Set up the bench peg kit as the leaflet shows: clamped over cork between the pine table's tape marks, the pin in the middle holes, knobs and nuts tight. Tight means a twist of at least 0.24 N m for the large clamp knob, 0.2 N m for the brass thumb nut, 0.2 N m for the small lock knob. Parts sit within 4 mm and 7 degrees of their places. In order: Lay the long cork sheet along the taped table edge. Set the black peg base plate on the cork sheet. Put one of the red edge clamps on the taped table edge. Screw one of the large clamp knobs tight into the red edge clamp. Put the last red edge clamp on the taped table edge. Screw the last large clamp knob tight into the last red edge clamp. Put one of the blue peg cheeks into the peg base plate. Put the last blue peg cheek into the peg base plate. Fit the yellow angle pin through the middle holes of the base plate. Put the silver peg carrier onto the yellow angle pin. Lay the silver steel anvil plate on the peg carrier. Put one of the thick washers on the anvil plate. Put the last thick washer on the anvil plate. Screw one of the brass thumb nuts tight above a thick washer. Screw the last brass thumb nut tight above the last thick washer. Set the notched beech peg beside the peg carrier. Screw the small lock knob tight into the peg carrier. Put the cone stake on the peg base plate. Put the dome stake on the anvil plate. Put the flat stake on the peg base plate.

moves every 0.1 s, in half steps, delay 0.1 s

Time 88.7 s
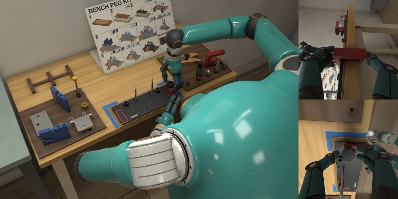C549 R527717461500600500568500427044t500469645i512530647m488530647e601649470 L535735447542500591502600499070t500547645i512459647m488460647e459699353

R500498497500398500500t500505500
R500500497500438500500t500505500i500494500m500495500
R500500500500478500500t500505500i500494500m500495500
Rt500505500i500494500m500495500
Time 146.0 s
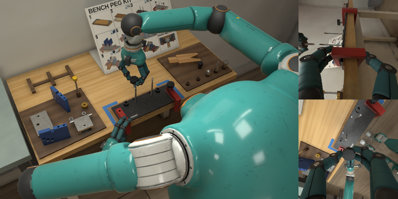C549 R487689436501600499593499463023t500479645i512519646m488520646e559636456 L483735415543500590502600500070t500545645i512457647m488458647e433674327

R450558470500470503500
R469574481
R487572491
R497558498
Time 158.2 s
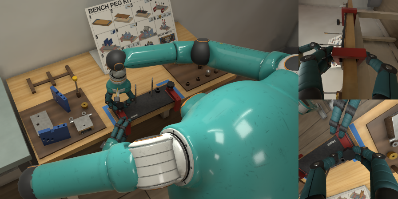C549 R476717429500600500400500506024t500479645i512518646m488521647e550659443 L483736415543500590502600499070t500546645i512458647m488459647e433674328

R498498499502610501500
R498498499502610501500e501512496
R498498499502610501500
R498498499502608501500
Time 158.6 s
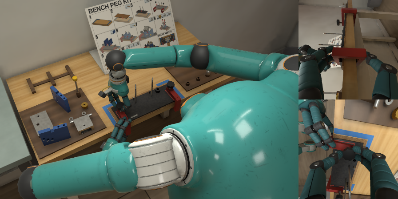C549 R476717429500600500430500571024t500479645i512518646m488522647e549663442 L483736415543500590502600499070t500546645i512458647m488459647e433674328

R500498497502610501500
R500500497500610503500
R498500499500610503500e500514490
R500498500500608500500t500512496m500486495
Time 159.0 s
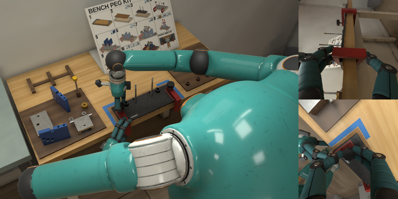C549 R475717429499600500515500599024t500479645i512518646m488522647e549667439 L483736415543500590502600499070t500546645i512459647m488459647e433674327

R500498497500608500500
R500500497500610500500
R501500498500602500500
R500500497502564501500
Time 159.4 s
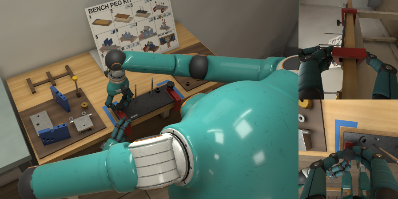C549 R475716429500600500577500564024t500479645i512518646m488521647e549671436 L483736415543500590502600499070t500546645i512458647m488458647e433674327

hold
R500498497500502500500
hold
Rt500510497i500493498m500489497
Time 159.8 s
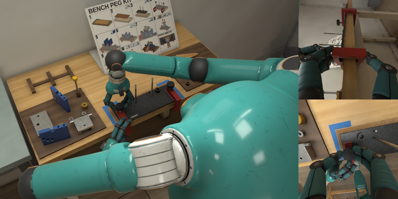C549 R475717429500600500592500540024t500479645i512518646m488521647e549672435 L483736415543500590502600499070t500546645i512459647m488459647e433674327

R501500496t500503499i500498499m500496499
R501500496500490500500t500499500i500501500m500501500
R501500496500452500500t500498500i500502500m500502500e501486513
R502500497498412499500t500497500i500503500m500504500
R503500500500394497500t500496500i500504500m500505500
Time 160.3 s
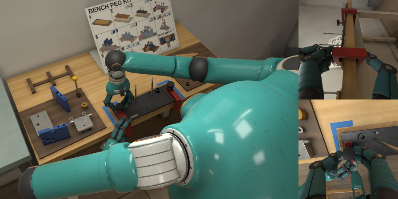C549 R475717429499600500585500553027t500477645i512520646m488522647e549671436 L483736415543500590502600499070t500546645i512459647m488459647e433674327

R501500498500392500500t500493500i500509500m500506500
R501500498500390500500i500509500m500505500
R502500501498390499500i500506500
R502500501498392499500t500499500i500502500e501478516
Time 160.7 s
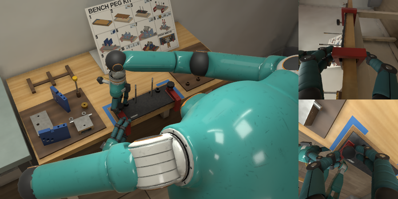C549 R476717428500600501519500598041t500470646i512528646m488528647e549668439 L483736415543500590502600499070t500546645i512458647m488459647e433674327

R502500501500392500500
R502500501500392500500
R502498501498392499500
R502498501500392497500
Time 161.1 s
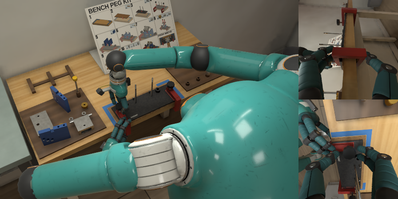C549 R476717429499600500441499581044t500469646i512530646m488530647e550663442 L483736415543500590502600499070t500546645i512458647m488459647e433674327

R500500503500390500500
R500500503500390500500e500480510
R502500501498390499500
R499498502498392499500
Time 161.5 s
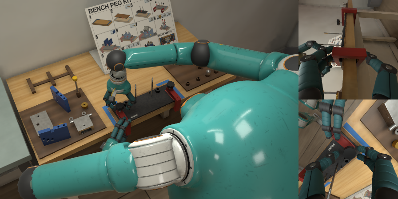C549 R476717429500600500401500512044t500469646i512530646m488530647e550660443 L483736415543500590502600499070t500546645i512458647m488459647e433674327

R499500502500392500500
R499500502500390500500
R500500503501390498500
R500500500501392498500
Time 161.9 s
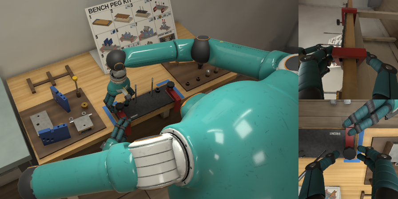C549 R476717429500600500424500435044t500469646i512530646m488530647e550657444 L483736415543500590502600499070t500546645i512458647m488459647e433674327

R498500499498392499500e498482503
R497500500498392499500
R499498502500392500500
R498500499500390500500
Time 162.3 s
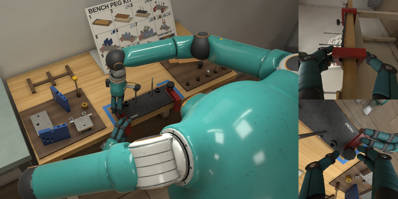C549 R476717429500600500485500401044t500469646i512530646m488530647e549654445 L483736415543500590502600499070t500546645i512458647m488459647e433674327

R498498499500388500500
R498500499501390498500
R498500499501392498500t500504500i500496500m500495500
R500500497498390499500t500505500i500495500e497486500
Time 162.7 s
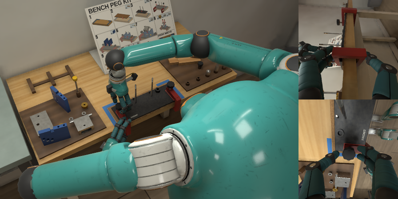C549 R475717429500600500563500423044t500469646i512530646m488530647e548652445 L483736415543500590502600499070t500546645i512458647m488459647e433674327

R501500498498398499500t500505500i500495500m500494500
R500498500500438500500t500505500i500495500m500494500
R500500500500478500500t500505500i500495500m500494500
Rt500505500i500495500m500494500
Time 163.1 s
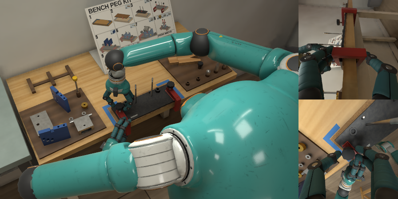C549 R475717429500600500599500489032t500475645i512525646m488524647e548650445 L483736415543500590502600499070t500546645i512458647m488459647e433674327

R500500500500506500500t500501500i500495500m500494500
R500500500500546500500i500495500m500500499
R502500501502588501500t500500499i500499500m500500499
R502500501502606501500t500507498i500498499m500494498
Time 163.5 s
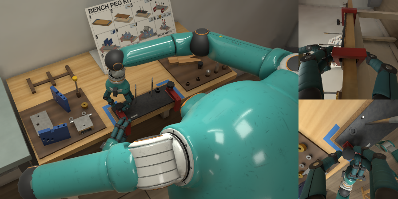C549 R475717429500600500597500477027t500476646i512520647m488521647e548651445 L483736415543500590502600499070t500546645i512458647m488459647e433674327

R502500501499610502500t500512496i500495498m500489497
R500500500499610502500t500516495i500491497m500485496e502504501
R502500501502610501500t500512496i500493497m500488496
R502498501502610501500t500510497i500494498m500489497
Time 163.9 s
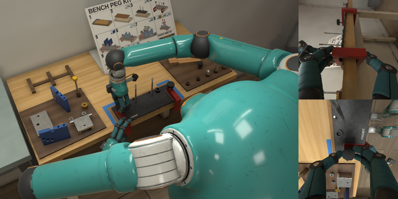C549 R475717429500600500550500413024t500478645i512519646m488521647e549653445 L483736415543500590502600499070t500546645i512458647m488459647e433674327

R502500501500610500500t500509497
R502500501500610500500
R502500501502612501500
R501500498502610501500t500510497m500488497e503506500
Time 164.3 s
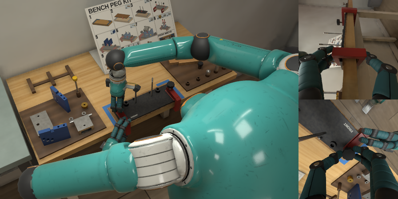C549 R476717429500600500481500402024t500478645i512519646m488521647e549655445 L483736415543500590502600499070t500546645i512458647m488459647e433674327

R501500498500610500500t500511496i500493498m500487496
R500500500500610500500t500513496i500492498m500486496
R501500498502610501500t500509497i500495498m500489496
R501500498502608501500t500510497i500494498
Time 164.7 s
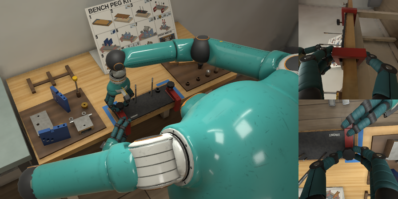C549 R476717429500600500414500448024t500478645i512519646m488521647e549657444 L483736415543500590502600499070t500546645i512458647m488459647e433674328

R501500498500608503500t500509497i500495498
R500498500499610502500m500489497e502510497
R498498499500610500500
R498500499502610501500
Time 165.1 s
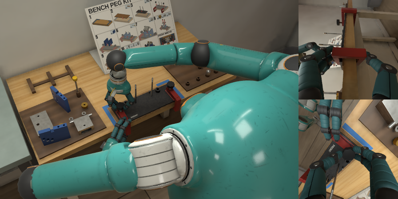C549 R476717429500600500407500538024t500478645i512519646m488521647e550661443 L483736415543500590502600499070t500546645i512458647m488459647e433674328

R500500497502610501500t500510497i500494498m500488496
R500498497502610501500t500509497m500489496
R500500497500610500500e500514493
R498498499500610503500
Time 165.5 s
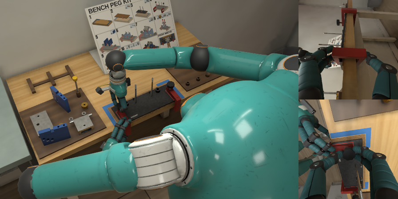C549 R476717429500600500456500590024t500479645i512519646m488521647e549665440 L483736415543500590502600499070t500546645i512458647m488459647e433674327

R498498499502610501500t500510497m500488496
R498498499502608501500t500511497i500493498m500487496
R498500499500608500500t500512496i500491497m500486495
R500500497500610500500t500513495m500485495e498516486
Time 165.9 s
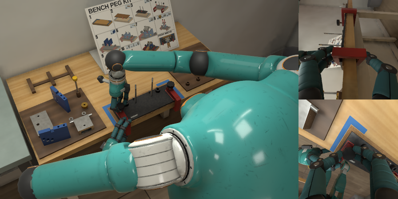C549 R475717429500600500536500593024t500479645i512519646m488521647e549668438 L483736415543500590502600499070t500546645i512459647m488459647e433674327

R501500498502602501500
R501498498502564501500
R500498497500522500500
hold
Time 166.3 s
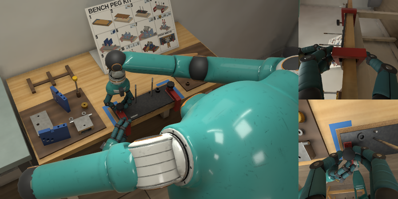C549 R475717429500600500592500540024t500479645i512519646m488521647e549672436 L483736415543500590502600499070t500546645i512459647m488459647e433674327

R501500498500500500500
R501500498
Rt500510497i500493498m500489497
Rt500503499i500498499m500496499
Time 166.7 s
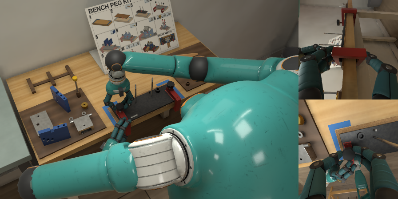C549 R475717429500600500592500538024t500479645i512519646m488521647e549672435 L483736415543500590502600499070t500546645i512459647m488459647e433674327

R500500497500490500500t500499500i500501500m500501500
R500500497500452500500t500498500i500502500m500502500
R501500498501412498500t500497500i500503500m500504500
R503500500501392498500t500496500i500504500m500505500
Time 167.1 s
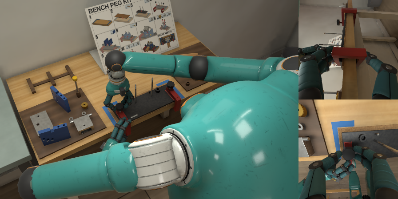C549 R475717429500600500586500551028t500477645i512521646m488522647e549671436 L483736415543500590502600499070t500546645i512459647m488459647e433674327

R503500500498390499500t500492500i500509500m500507500e504478518
R503500500498392499500t500494500i500507500
R503500500498390499500
R501500498498390499500t500499500m500501499
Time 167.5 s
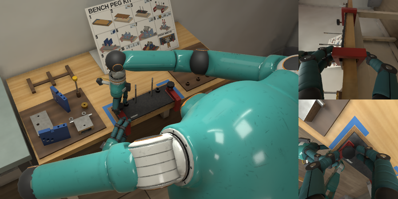C549 R476717429500600501521499598041t500470645i512528646m488529647e549667439 L483736415543500590502600499070t500546645i512459647m488459647e433674327

R502498501500390500500
R502500501500390500500e502478514
R502500501498390499500
R500498503498390499500
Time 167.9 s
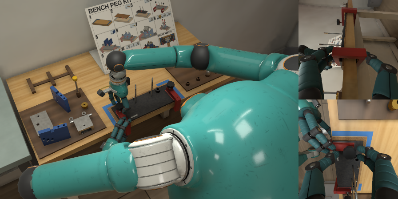C549 R476717429500600501434499575043t500469645i512529646m488529646e550663442 L483736415543500590502600499070t500546645i512459647m488459647e433674327

R502500501498390499500
R502500501500390500500
R500500503500390500500
R499498502501392498500
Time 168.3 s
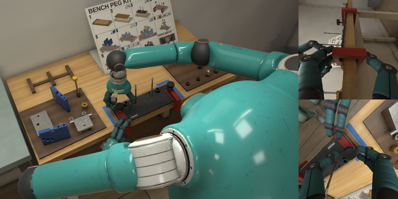C549 R476717429500600500400500501043t500469645i512529646m488529646e550660443 L483736415543500590502600499070t500546645i512458647m488459647e433674327

R499500502501392498500e497480505
R499500502498390499500
R500498503498390499500
R500500500500390500500
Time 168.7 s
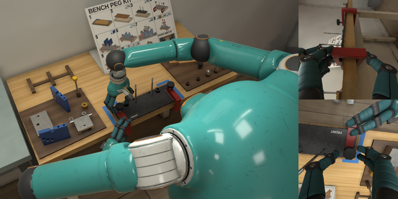C549 R476717429500600500424500435043t500469645i512529646m488529646e549656444 L483736415543500590502600499070t500546645i512458647m488459647e433674327

R498500499500390500500
R497498500501390498500
R497498500501392498500
R498500499498390499500e496484502
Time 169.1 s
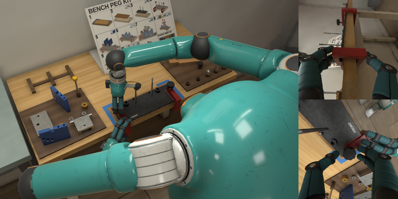C549 R476717430500600501507501400043t500469645i512529646m488529646e549654445 L483736415543500590502600499070t500546645i512458647m488459647e433674327

R498500499498390499500
R500500500500390500500
R501500498500390500500t500504500i500496500m500496500
R500500500501392498500t500505500
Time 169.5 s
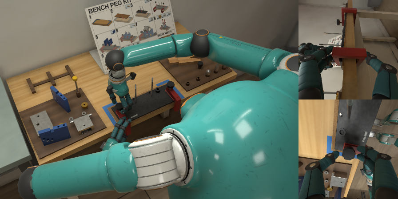C549 R475717429500600500578500438043t500469645i512529646m488529646e548652445 L483736415543500590502600499070t500546645i512458647m488459647e433674327

R498500499501398498500t500505500i500496500m500496500
R500500497500436500500t500505500i500496500m500496500
Rt500505500i500496500m500496500
Rt500505500i500496500m500496500
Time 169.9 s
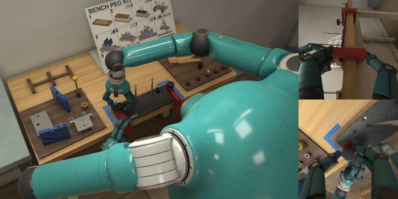C549 R475717429500600501600500492032t500475645i512524646m488525646e548651445 L483736415543500590502600499070t500546645i512458647m488459647e433674327

R500498500500508500500t500499500i500496500m500496500
R500500500500546500500t500499500i500496500m500496500e498496499
R500500500500586500500i500496500m500501500
R500500503499606502500t500501500i500501500m500499500
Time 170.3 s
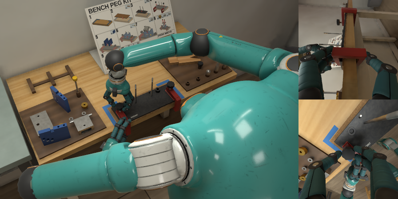C549 R475717429500600501595500469028t500475646i512520646m488521647e548651445 L483736415543500590502600499070t500546645i512458647m488459647e433674327

R502500501499608502500t500507498i500497499m500496499
R502500501500610500500t500512496i500493497m500491497
R502500501502610501500t500514495i500490497m500488497e500504500
R502500501502610501500
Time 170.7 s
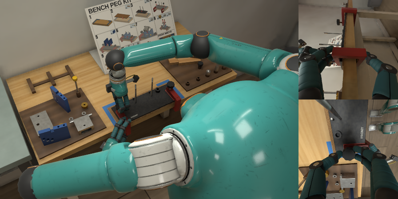C549 R476717429500600500542500409025t500478645i512519646m488522646e549653445 L483736415543500590502600499070t500546645i512458647m488459647e433674327

R502498501500610500500m500488497
R500498500500610500500
R500500500502610501500
R501500498502610501500
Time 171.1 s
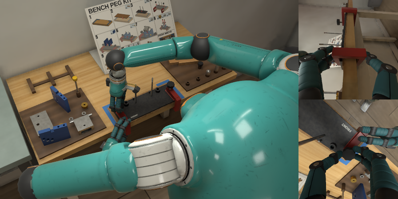C549 R476717429500600500461500408024t500478645i512519646m488521647e549655445 L483736415543500590502600499070t500546645i512458647m488459647e433674327

R503498500502608501500e503506500
R503500500502610501500
R500500500499610502500
R500500497499610502500
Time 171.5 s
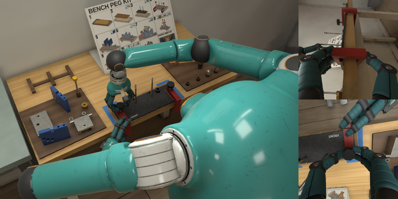C549 R476717429500600500406500466024t500478645i512519646m488521647e550657444 L483736415543500590502600499070t500546645i512458647m488459647e433674328

R500500497502610501500
R500500497502610501500e500510497
R500498500500612500500
R500498500500610500500
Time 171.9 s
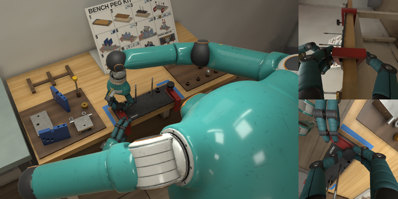C549 R476717429500600500411500546024t500479645i512519646m488521647e550660443 L483736415543500590502600499070t500546645i512458647m488459647e433674328

R498500499502610501500
R500500497502608501500
R500498497500610503500
R498500499502610501500e499512492
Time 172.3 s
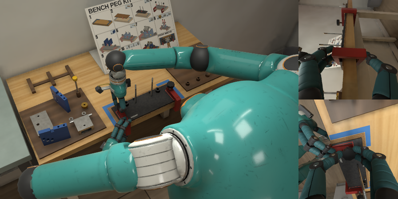C549 R476717429500600500474500597024t500479645i512519646m488521647e549664441 L483736415543500590502600499070t500546645i512458647m488459647e433674327

R498500499500610500500
R498498499500610500500
R498500499502610501500
R500500497502608501500
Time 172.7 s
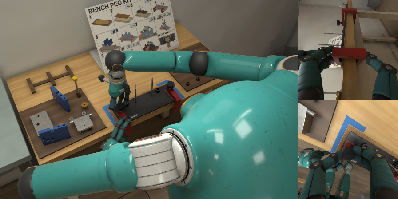C549 R475717429500600500545500589024t500479645i512519646m488521647e549668439 L483736415543500590502600499070t500546645i512458647m488459647e433674327

R501500498502602501500e499514487
R501500498500564500500
R500500497500522500500
R500500497
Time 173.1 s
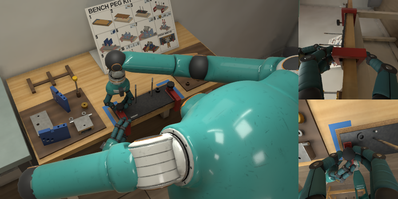C549 R475717429500600500592500540024t500479645i512519646m488521647e549671436 L483736415543500590502600499070t500546645i512459647m488459647e433674327

hold
Rt500509498i500493498m500491497
Rt500503499i500498499m500497499
R500502497500492500500t500499500i500501500m500501500
R500502497500454500500t500498500i500502500m500502500
R502502497498412499500t500497500i500503500m500503500
